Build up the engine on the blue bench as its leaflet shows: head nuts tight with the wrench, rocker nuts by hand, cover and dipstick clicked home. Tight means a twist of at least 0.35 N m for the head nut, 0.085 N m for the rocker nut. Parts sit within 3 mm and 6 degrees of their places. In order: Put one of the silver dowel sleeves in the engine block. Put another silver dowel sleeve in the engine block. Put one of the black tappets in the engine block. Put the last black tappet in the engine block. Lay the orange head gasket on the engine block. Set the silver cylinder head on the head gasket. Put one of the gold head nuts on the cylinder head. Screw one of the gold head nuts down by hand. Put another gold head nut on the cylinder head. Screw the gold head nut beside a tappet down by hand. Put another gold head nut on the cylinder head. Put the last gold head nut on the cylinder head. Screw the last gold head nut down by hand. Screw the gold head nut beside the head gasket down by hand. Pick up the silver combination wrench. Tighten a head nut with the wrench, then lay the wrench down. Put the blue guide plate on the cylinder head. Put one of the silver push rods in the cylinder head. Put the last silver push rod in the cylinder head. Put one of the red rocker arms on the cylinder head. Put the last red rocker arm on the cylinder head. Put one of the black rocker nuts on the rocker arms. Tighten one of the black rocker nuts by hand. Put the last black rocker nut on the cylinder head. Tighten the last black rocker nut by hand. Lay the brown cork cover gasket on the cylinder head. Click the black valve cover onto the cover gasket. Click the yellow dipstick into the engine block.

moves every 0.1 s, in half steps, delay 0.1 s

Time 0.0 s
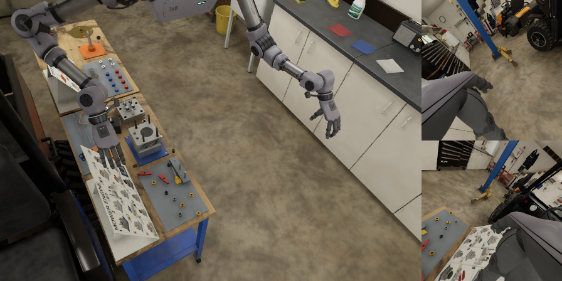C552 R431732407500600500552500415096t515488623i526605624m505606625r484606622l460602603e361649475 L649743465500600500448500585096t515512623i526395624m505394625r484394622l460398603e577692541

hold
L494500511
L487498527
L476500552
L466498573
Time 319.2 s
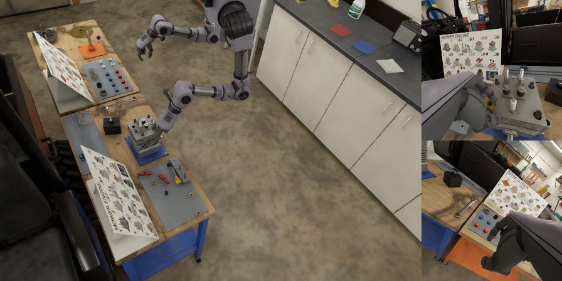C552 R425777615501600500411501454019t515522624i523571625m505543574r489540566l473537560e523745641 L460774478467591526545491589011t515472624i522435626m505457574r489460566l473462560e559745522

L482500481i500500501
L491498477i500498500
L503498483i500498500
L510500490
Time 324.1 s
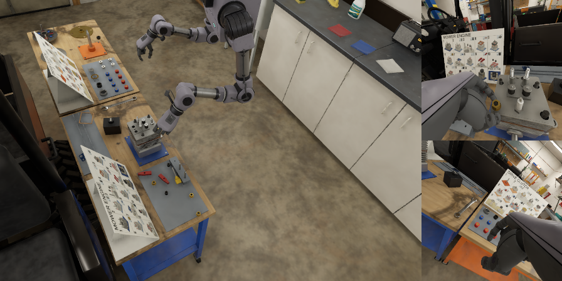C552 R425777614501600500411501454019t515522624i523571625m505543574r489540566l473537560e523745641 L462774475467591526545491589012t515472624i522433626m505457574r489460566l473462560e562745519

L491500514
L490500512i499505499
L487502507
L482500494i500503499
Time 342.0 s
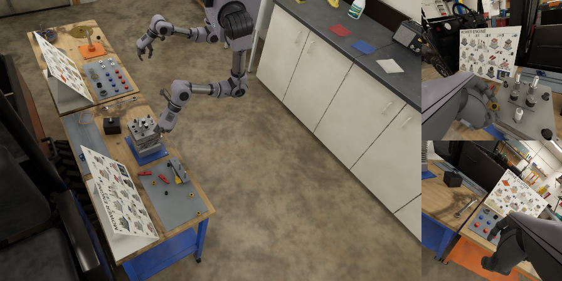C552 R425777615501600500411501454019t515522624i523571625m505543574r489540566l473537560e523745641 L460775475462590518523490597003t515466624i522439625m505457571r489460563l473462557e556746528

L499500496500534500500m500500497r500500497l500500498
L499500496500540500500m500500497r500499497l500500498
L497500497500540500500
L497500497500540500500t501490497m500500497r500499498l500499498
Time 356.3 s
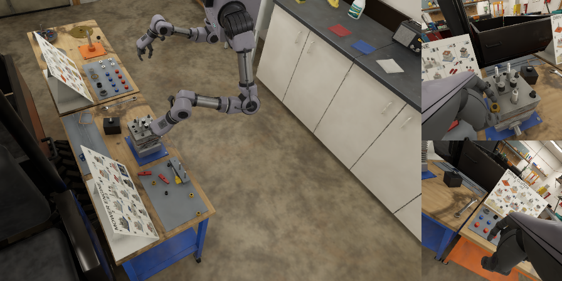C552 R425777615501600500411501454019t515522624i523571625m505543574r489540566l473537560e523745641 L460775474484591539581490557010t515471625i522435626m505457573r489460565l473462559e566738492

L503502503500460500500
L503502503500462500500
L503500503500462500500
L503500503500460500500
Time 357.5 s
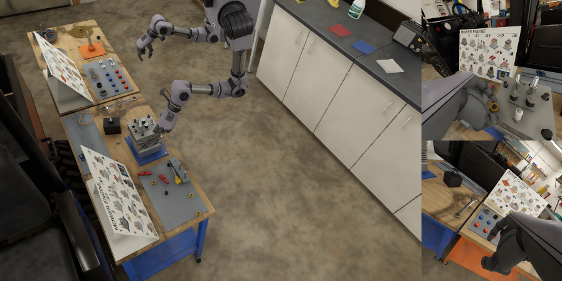C552 R425777615501600500411501454019t515522624i523571625m505543574r489540566l473537560e523745641 L460775475461590518522490597010t515472625i522435626m505457574r489460566l473462559e556746528

hold
Lt500496500i500504500
Lt500494500i499505500
Li500505500
Lt500498499i500503499
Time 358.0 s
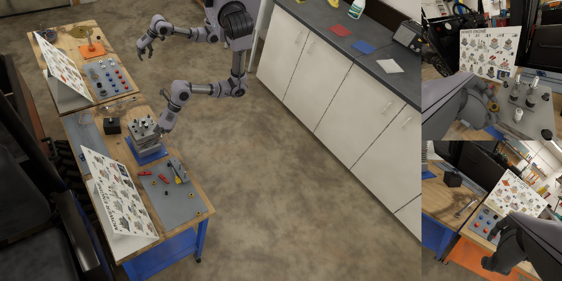C552 R425777615501600500411501454019t515522624i523571625m505543574r489540566l473537560e523745641 L460775475461590518522490597006t515469625i522438626m505457574r489460566l473462559e555746528

Lt501494498i500507498m500500499r500500498l500500499
Lt501490497i499510496m500500497r500500497l500500497
L500500500500508500500t501490497i499511496
L500500498500524500500t501489497i499512496m500500497r500500497
L499500496500536500500m500500497r500500497l500500498
L499500496500538500500m500500497l500500498
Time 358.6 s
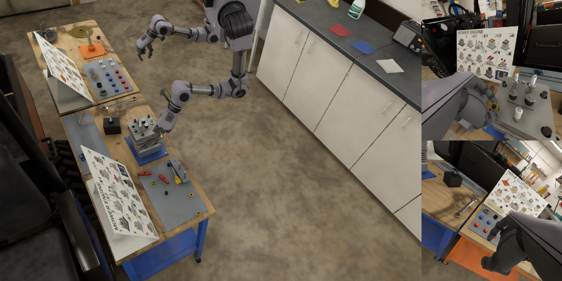C552 R425777615501600500411501454019t515522624i523571625m505543574r489540566l473537560e523745641 L460775475463591521529490595003t514466624i522440625m505456571r489460563l473462557e557746525

L499500496500538500500i499511496m500500497r500500497l500500498
L499500496500540500500m500500497l500499498
L499500496500540500500
L499500496500540500500m500500497r500499498l500499498
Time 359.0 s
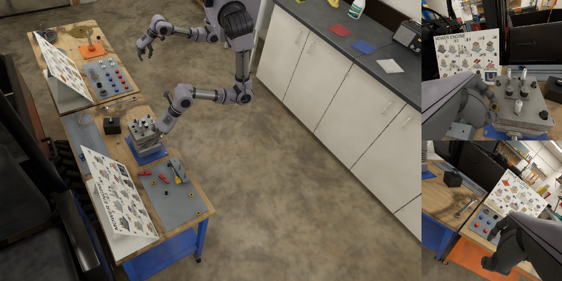C552 R425777615501600500411501454019t515522624i523571625m505543574r489540566l473537560e523745641 L460775475470591530554490584003t514466624i522440625m505456567r489460559l473462554e562744512

L499500496500540500500
L499500496500540500500
L497500497500540500500m500499498r500499498l500499499
L497500497500538500500
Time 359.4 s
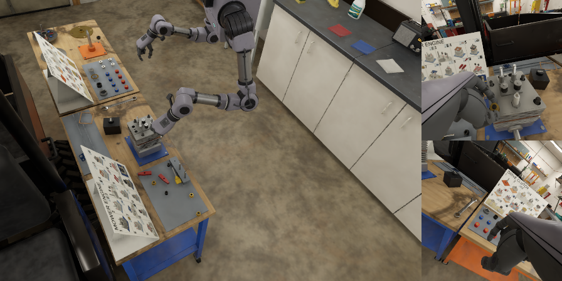C552 R425777615501600500411501454019t515522624i523571625m505543574r489540566l473537560e523745641 L460775474480591537575491565003t515467624i522440625m505456564r488459557l473461552e566740499

L497500497502538500500
L497500497502540500500
L497500497500536500500
L498500498500528500500
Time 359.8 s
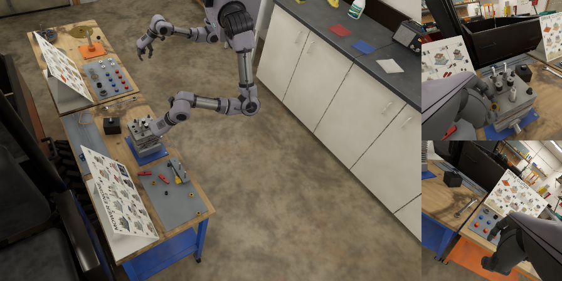C552 R425777615501600500411501454019t515522624i523571625m505543574r489540566l473537560e523745641 L460775474491591541590490542004t515467624i522440625m505455563r488458556l472460552e565736487

L500500498500516500500t501494498i500505498
Lt500499500i500500501
L500500498500502500500t500501500i500499500
hold
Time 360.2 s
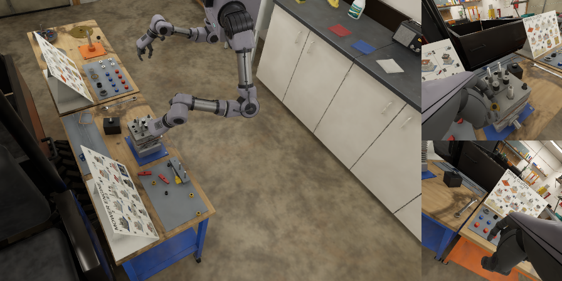C552 R425777615501600500411501454019t515522624i523571625m505543574r489540566l473537560e523745641 L460775474496591542595490530005t515467624i522439626m505455563r488458556l472460552e564734483

L500500500t500501500i500500499
Lt500501500i500499500
Lt500503500i500497500
Li500497500
Li500498500m500500502r500501502l500501501
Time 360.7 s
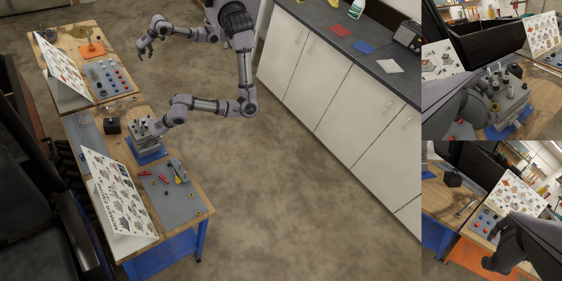C552 R425777615501600500411501454019t515522624i523571625m505543574r489540566l473537560e523745641 L460775474497591542595490529008t515469624i522437626m505455563r488458556l472460552e563734482

Lm500501506r500501505l500501504
L500500500500492500500m500502507r500501505l500502505
L502500500500476500500m500501507r500501506l500501505
L505500503500464500500m500500506r500501505l500501504
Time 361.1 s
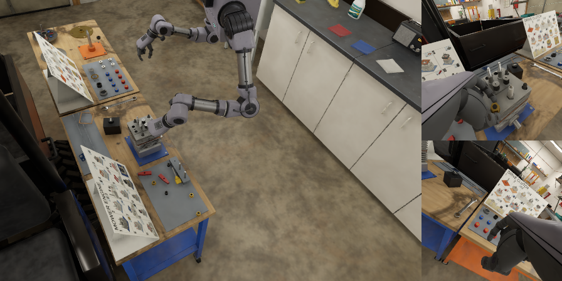C552 R425777615501600500411501454019t515522624i523571625m505543574r489540566l473537560e523745641 L459775474496591542595490531010t515471624i522435626m505457568r488459560l473462555e564734483

L505502503500460500500r500501504
L503500503500460500500r500500503
L502500502500462500500l500500501
L503500503500462500500m500500501
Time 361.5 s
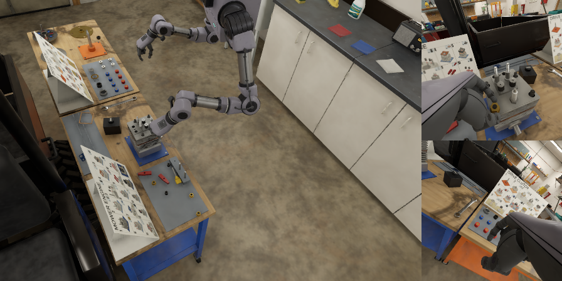C552 R425777615501600500411501454019t515522624i523571625m505543574r489540566l473537560e523745641 L460775474485591540583490555010t515471624i522435626m505457574r489460565l473463559e566738492

L503502503500462500500
L503502503498462500500
L502500502498460500500
L503500503500460500500
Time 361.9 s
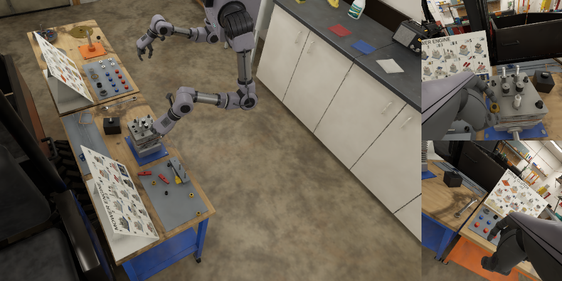C552 R425777615501600500411501454019t515522624i523571625m505543574r489540566l473537560e523745641 L460775474474590534565490576010t515471624i522435626m505457574r489460566l473463560e565742505

L503500503500462498500
L501502504500462498500
L501502504500462500500
L501500504500466500500
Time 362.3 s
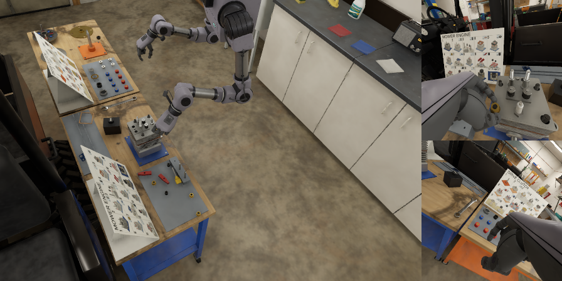C552 R425777615501600500411501454019t515522624i523571625m505543574r489540566l473537560e523745641 L460775475466591525541490591010t515471624i522435626m505457574r489460566l473463560e560745519

L500500502500474500500
L498500500498484500500
hold
L500500502500498498500
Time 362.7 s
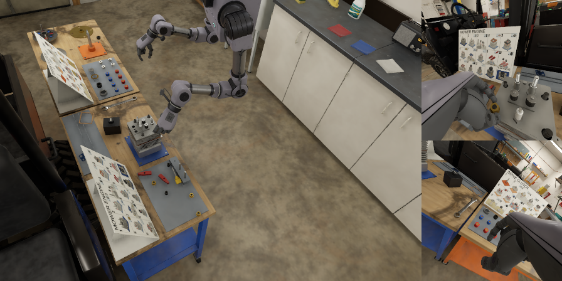C552 R425777615501600500411501454019t515522624i523571625m505543574r489540566l473537560e523745641 L460775475461590518523490597010t515471624i522435626m505457574r489460566l473463560e556746528

L500500500
L500500500
hold
L502500500500504500500
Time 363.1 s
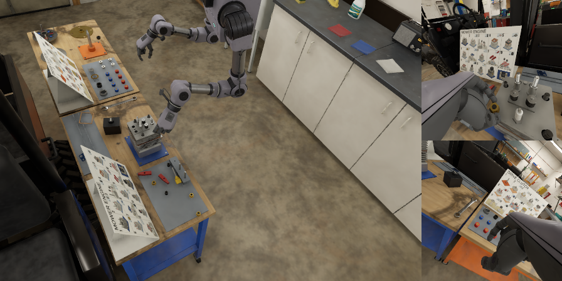C552 R425777615501600500411501454019t515522624i523571625m505543574r489540566l473537560e523745641 L460775475462591518522490597010t515471624i522435626m505457574r489460566l473463560e555746528

L503500497500510500500
L509500494500520500500
L511498494500526500500
L513498493500528500500
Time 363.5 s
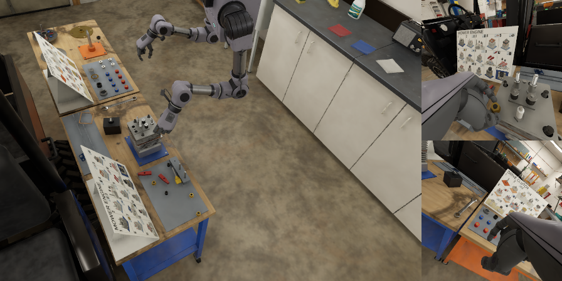C552 R425777615501600500411501454019t515522624i523571625m505543574r489540566l473537560e523745641 L461775475463591520529490595010t515471624i522435626m505457574r489460566l473463560e558746525

L515498495500524502500
L512500499500516502500
L502500508
L490500510
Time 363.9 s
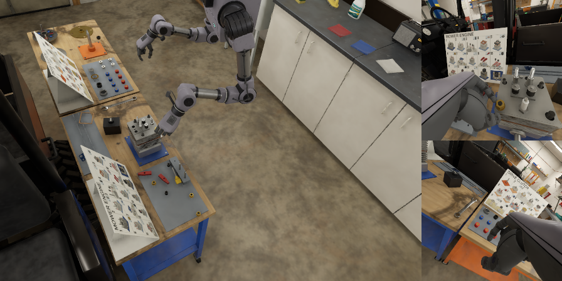C552 R426777614501600500411501454019t515522624i523571625m505543574r489540566l473537560e523745641 L464774474467591526544491589010t515471624i522435626m505457574r489460566l473463560e565744516

L486500509
L487502507
L488500509i500503499
L488500511i500504499
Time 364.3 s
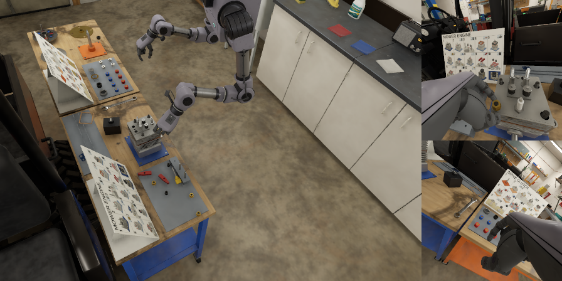C552 R425777614501600500411501454019t515522624i523571625m505543574r489540566l473537560e523745641 L462774475467591526545491589011t515471624i522433626m505457574r489460566l473463560e563745518

L491500514
L493502514i500505499
L490500508
L485500499
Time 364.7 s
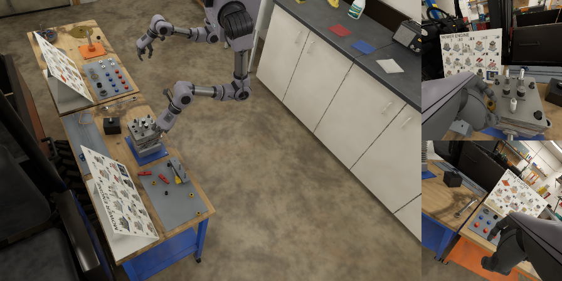C552 R425777615501600500411501454019t515522624i523571625m505543574r489540566l473537560e523745641 L460774478467591526545491589010t515471624i522435625m505457574r489460566l473463560e559745522

L481500488i500501500
L488500480i500498501
L498500480
L507500484
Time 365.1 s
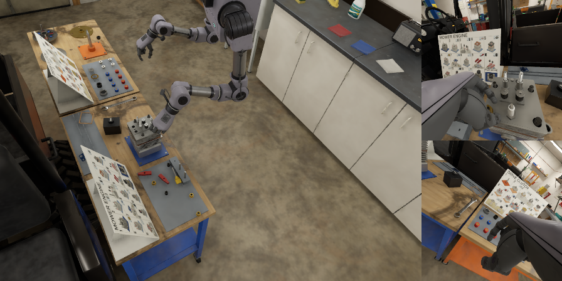C552 R425777615501600500411501454019t515522624i523571625m505543574r489540566l473537560e523745641 L457775476467591526545491589009t515471624i522437625m505457574r489460566l473463560e556746520

L512500491
L513500493
L512500491
L510498490
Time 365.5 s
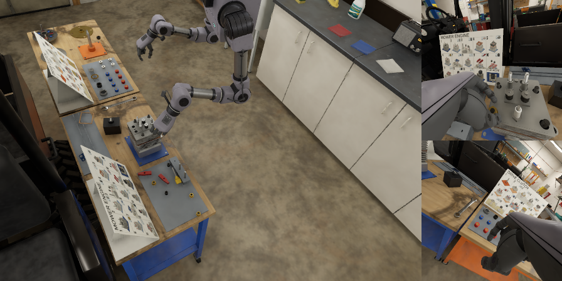C552 R425777615501600500411501454019t515522624i523571625m505543574r489540566l473537560e523745641 L458775474467590526545490589012t515473625i522436626m505457574r489460566l473463560e559745517

L508498488
L510500488t500496499
L514500489
L518498498t500494499
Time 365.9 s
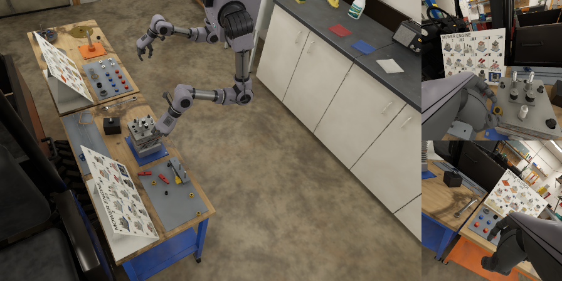C552 R425777615501600500411501454019t515522624i523571625m505543574r489540566l473537560e523745641 L460775472467591526545490589014t515475625i522436626m505457574r489460566l473463560e562744513

L519498510t500495499
L512500520t500499500
L502500520t500501500
L493500514
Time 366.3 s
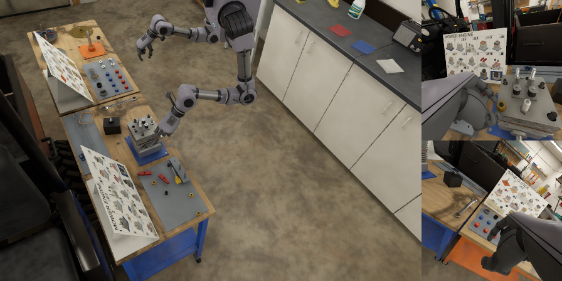C552 R425777615501600500411501454019t515522624i523571625m505543574r489540566l473537560e523745641 L464774473467591526545491589008t515470624i522436626m505457574r489460566l473463560e566744515

L488500509t500502500
L483502508
L484502510i500502499
L486502513
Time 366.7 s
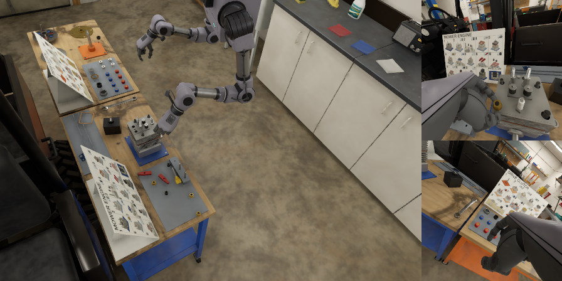C552 R425777614501600500411501454019t515522624i523571625m505543574r489540566l473537560e523745641 L462774475467591526544491589012t515472624i522433626m505457574r489460566l473463560e563745518

L491502514i500504498
L493500514i500504499
L490500508
L485500499
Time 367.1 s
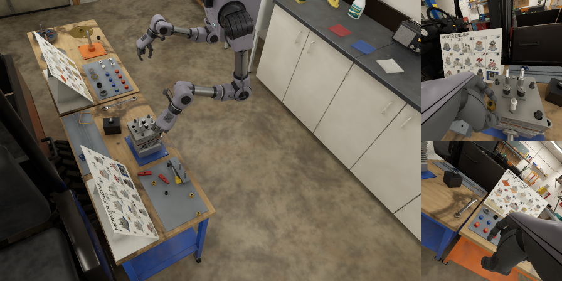C552 R425777615501600500411501454019t515522624i523571625m505543574r489540566l473537560e523745641 L460775478467591526545491589011t515472624i522435625m505457574r489460566l473463560e559745522

L481500486i500501500
L485500479i500499500
L498500480
L507500486i500498500
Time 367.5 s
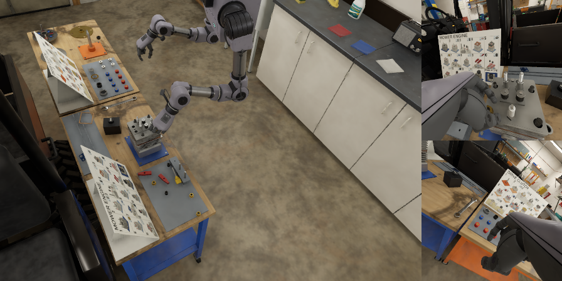C552 R425777615501600500411501454019t515522624i523571625m505543574r489540566l473537560e523745641 L456775476467591526545491589010t515472624i522437625m505457574r489460566l473463560e556746520

L512500491
L513498493t500499500i500499501
L513498493t500498500
L510500492
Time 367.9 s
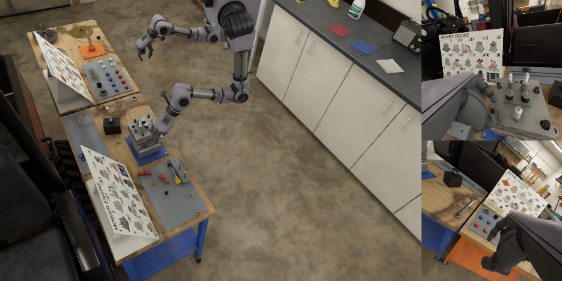C552 R425777615501600500411501454019t515522624i523571625m505543574r489540566l473537560e523745641 L458775474467590526545490589013t515474624i522435625m505457574r489460566l473463560e559745517

L508500488
L510500488t499496500
L514500489t499494499
L518500498t499493499
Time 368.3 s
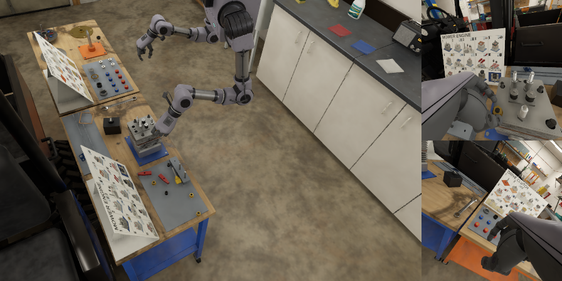C552 R425777615501600500411501454019t515522624i523571625m505543574r489540566l473537560e523745641 L460775472467591526545491589015t516476625i522435626m505457574r489460566l473463560e562744513

L519500510
L512500520t500499500
L502500520t500502500
L493500514
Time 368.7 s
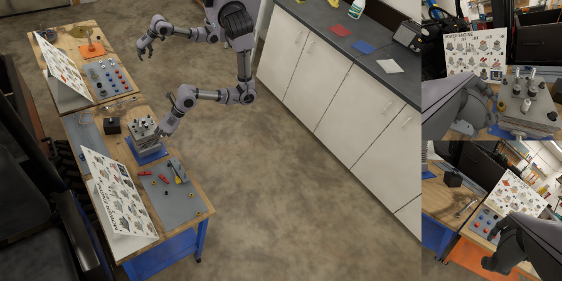C552 R425777615501600500411501454019t515522624i523571625m505543574r489540566l473537560e523745641 L464775473467591526545491589008t515469624i522435626m505457574r489460566l473463560e566744515

L487500507
L483500508i500502499
L484500512
L488500513i500504499
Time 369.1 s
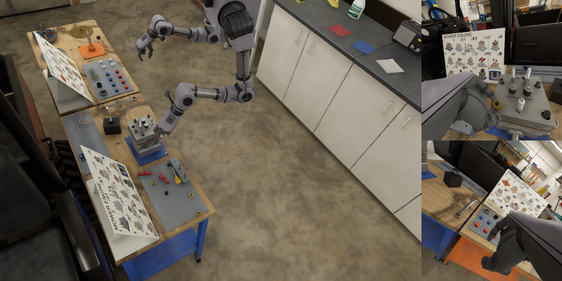C552 R425777614501600500411501454019t515522624i523571625m505543574r489540566l473537560e523745641 L462774475467591526544491589011t515471624i522433626m505457574r489460566l473463560e563745518

L493502514
L492502512i499504499
L488502509
L484500501
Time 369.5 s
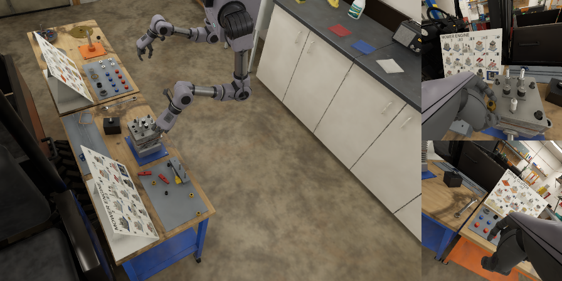C552 R425777615501600500411501454019t515522624i523571625m505543574r489540566l473537560e523745641 L460775478467591526545491589011t515471624i522434626m505457574r489460566l473463560e559745522

L483500487i500501500
L487500478i500499501
L497498478i500498501
L507498484
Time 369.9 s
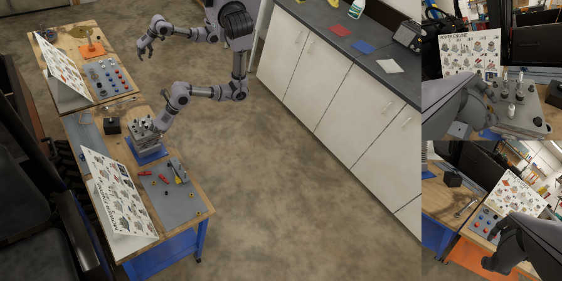C552 R425777615501600500411501454019t515522624i523571625m505543574r489540566l473537560e523745641 L457775476467591526545491589009t515471624i522437625m505457574r489460566l473463560e556746520

L512500491
L511500496
L511500494
L510500490
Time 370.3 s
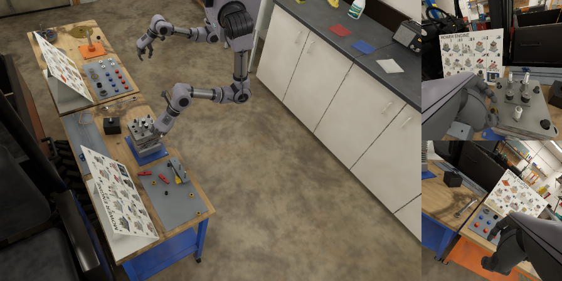C552 R425777615501600500411501454019t515522624i523571625m505543574r489540566l473537560e523745641 L458775474467590526545490589012t515473625i522436626m505457574r489460566l473463560e559745517

L510500488
L512498487t499496499
L514498489t499495499
L509500496t499494499
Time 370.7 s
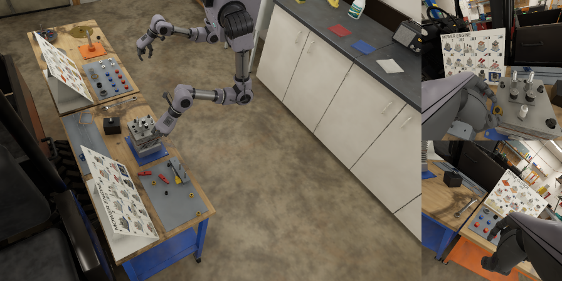C552 R425777615501600500411501454019t515522624i523571625m505543574r489540566l473537560e523745641 L460775472467591526545490589014t515475625i522436626m505457574r489460566l473463560e562744514

L500500508
L494500518t500499500
L490500519t501501500
L493500514t502502500
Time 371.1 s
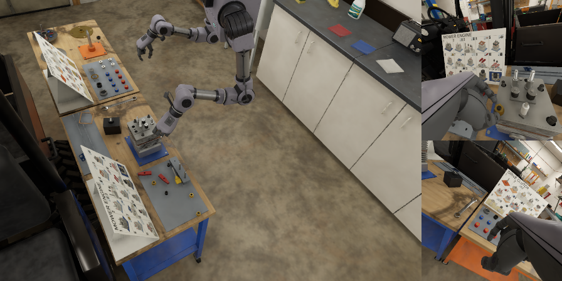C552 R425777615501600500411501454019t515522624i523571625m505543574r489540566l473537560e523745641 L461775473467591526545491589009t514470624i522436626m505457574r489460566l473463560e563744515

hold
L500500502t500501500
hold
hold
